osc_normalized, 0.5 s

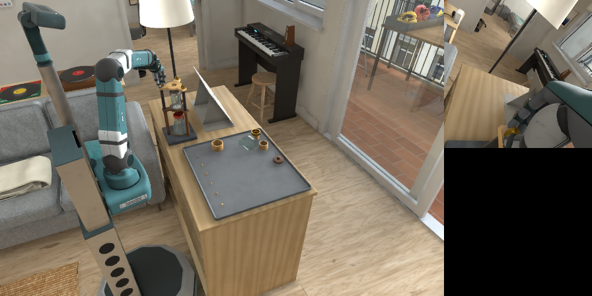R 423 450 353, 1 6 -100, 68 73 5, 7, tips 14 35 124, 20 58 126, 4 57 125. Base. Camera -37 -1041 1094, 38 69 -62, 86 -51 -4

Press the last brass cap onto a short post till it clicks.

[0.002, 0.000, -0.018, 0.000, 0.000, 0.000, 1.00, 0.000, 0.000, 0.000, 0.000, 0.000, 0.000, 0.000, 0.000, 0.000, 0.000, 0.000, 0.000]
